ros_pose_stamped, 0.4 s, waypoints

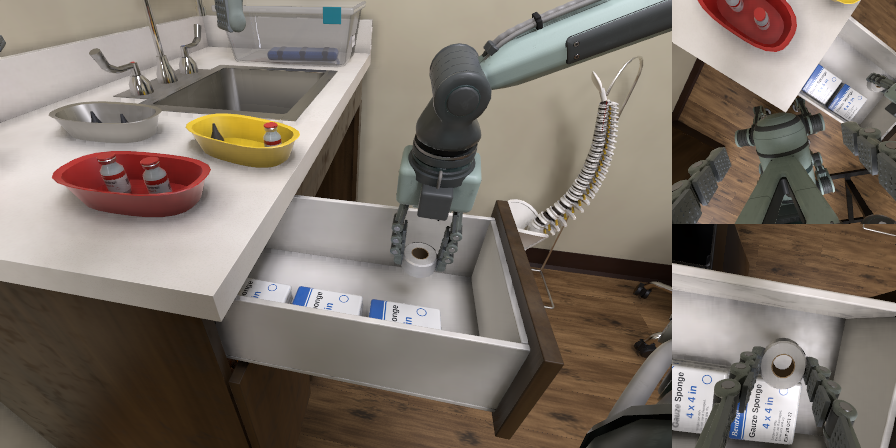R 379 -345 779, 12 -13 -98, -74 -67 0, 46. L 402 -68 1069, 0 0 -100, 0 -100 0, 116. Camera 141 -47 1104, 67 -44 -60, -55 -84 0
right_pose: {position: {x: 0.3786, y: -0.3454, z: 0.7794}, orientation: {x: 0.910, y: -0.405, z: 0.080, w: 0.036}}
right_gripper: {position: 0.0457}
left_pose: {position: {x: 0.4018, y: -0.0684, z: 1.0693}, orientation: {x: 1.000, y: 0.000, z: 0.000, w: 0.000}}
left_gripper: {position: 0.1160}

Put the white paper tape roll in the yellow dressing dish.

right_pose: {position: {x: 0.4559, y: -0.2848, z: 0.8792}, orientation: {x: 0.936, y: -0.342, z: 0.081, w: 0.028}}
right_gripper: {position: 0.0398}
left_pose: {position: {x: 0.4017, y: -0.0685, z: 1.0692}, orientation: {x: 1.000, y: 0.000, z: 0.000, w: 0.000}}
